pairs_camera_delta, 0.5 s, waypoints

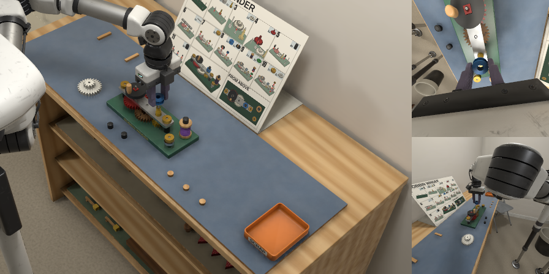R -124 -102 1634, -5 69 72, 73 -46 50, 31. Base. Camera 1235, 5 -69 -72

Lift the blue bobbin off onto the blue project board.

position x=-37 y=+47 z=-44 grip=-4
